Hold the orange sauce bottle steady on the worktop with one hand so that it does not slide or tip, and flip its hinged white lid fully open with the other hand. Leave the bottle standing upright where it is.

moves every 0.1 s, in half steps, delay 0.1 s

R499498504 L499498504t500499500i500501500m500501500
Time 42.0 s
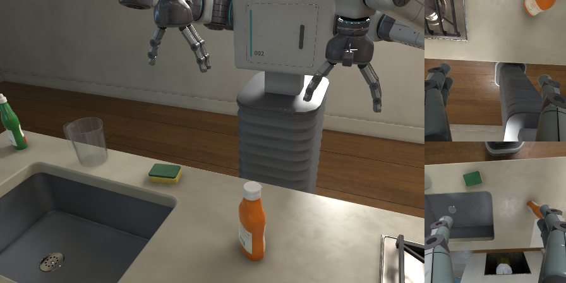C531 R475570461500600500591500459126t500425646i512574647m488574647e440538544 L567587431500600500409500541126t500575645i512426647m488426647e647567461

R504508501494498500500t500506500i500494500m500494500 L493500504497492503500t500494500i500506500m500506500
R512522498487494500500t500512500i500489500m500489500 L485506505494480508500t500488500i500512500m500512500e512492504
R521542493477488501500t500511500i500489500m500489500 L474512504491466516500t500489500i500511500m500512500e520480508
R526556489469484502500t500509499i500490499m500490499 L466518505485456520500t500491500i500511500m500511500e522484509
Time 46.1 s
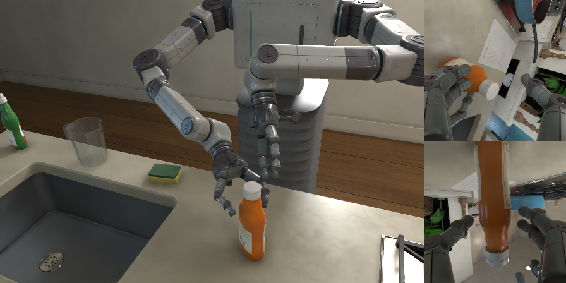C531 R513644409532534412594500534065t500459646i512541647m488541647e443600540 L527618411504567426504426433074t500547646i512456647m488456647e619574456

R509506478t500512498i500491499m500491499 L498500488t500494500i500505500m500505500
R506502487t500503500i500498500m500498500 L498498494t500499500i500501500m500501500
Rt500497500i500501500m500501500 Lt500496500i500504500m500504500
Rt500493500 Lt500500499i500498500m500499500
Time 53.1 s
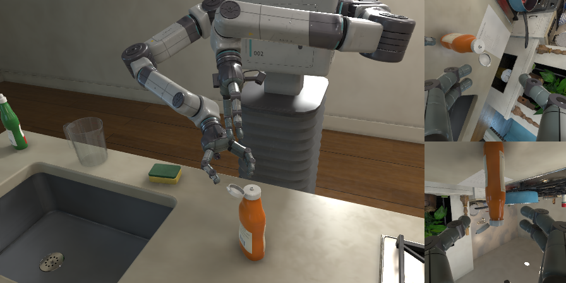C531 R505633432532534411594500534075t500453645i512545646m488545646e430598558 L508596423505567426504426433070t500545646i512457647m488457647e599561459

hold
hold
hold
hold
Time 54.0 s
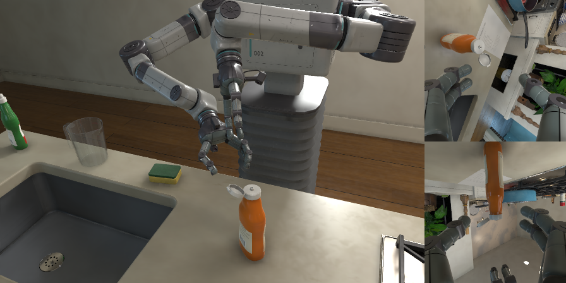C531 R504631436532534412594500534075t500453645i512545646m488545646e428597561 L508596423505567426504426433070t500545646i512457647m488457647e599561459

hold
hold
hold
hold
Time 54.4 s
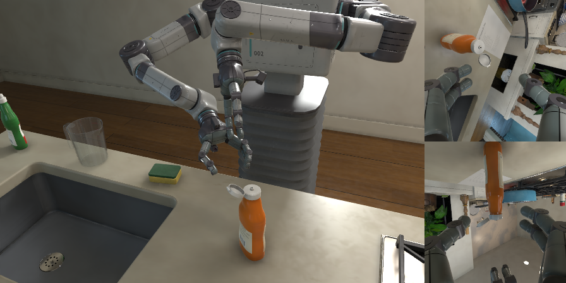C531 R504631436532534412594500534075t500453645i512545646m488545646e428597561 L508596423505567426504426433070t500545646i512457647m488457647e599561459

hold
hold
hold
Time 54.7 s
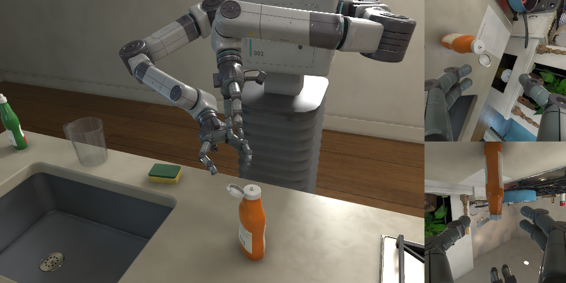C531 R504631436532534412594500534075t500453645i512545646m488545646e428597561 L508596423505567426504426433070t500545646i512457647m488457647e599561459

hold
hold
hold
hold
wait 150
done
